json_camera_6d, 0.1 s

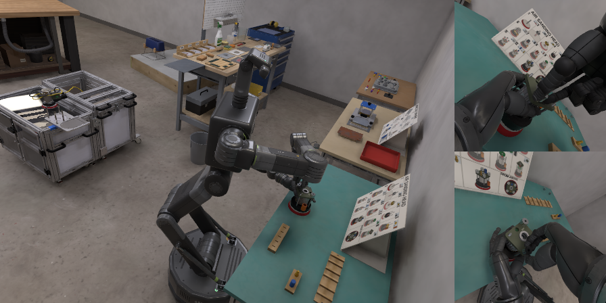R 353 162 1443, -15 81 56, 24 58 -78, 12, tips 12 32 123, 24 61 125, 6 59 124, -10 43 56, -22 42 51. L 374 227 1445, 11 65 -76, -98 -5 -19, 51, tips 15 -18 128, 27 -87 127, 3 -81 131, -13 -118 118, -30 -109 99. Base. Camera 1840, 14 -81 -56
{"right": {"position": [0.353, 0.162, 1.443], "rotation": [0.959, -0.023, 0.281, 0.242, 0.582, -0.777], "gripper": 0.012, "thumb": [0.012, 0.032, 0.123], "index": [0.024, 0.061, 0.125], "middle": [0.006, 0.059, 0.124], "ring": [-0.010, 0.043, 0.056], "little": [-0.022, 0.042, 0.051]}, "left": {"position": [0.374, 0.227, 1.445], "rotation": [0.164, -0.761, -0.628, -0.980, -0.055, -0.190], "gripper": 0.051, "thumb": [0.015, -0.018, 0.128], "index": [0.027, -0.087, 0.127], "middle": [0.003, -0.081, 0.131], "ring": [-0.013, -0.118, 0.118], "little": [-0.030, -0.109, 0.099]}, "base": [0.000, 0.000, 0.000]}

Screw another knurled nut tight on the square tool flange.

{"right": {"position": [0.356, 0.162, 1.443], "rotation": [0.956, 0.261, -0.131, -0.254, 0.520, -0.816], "gripper": 0.000, "thumb": [0.020, 0.049, 0.118], "index": [0.022, 0.053, 0.122], "middle": [0.006, 0.053, 0.122], "ring": [-0.011, 0.043, 0.056], "little": [-0.022, 0.042, 0.051]}, "left": {"position": [0.373, 0.226, 1.445], "rotation": [0.157, -0.759, -0.631, -0.981, -0.047, -0.187], "gripper": 0.036, "thumb": [0.016, -0.049, 0.123], "index": [0.025, -0.067, 0.127], "middle": [0.003, -0.071, 0.129], "ring": [-0.014, -0.117, 0.118], "little": [-0.031, -0.110, 0.098]}, "base": [0.000, 0.000, 0.000]}
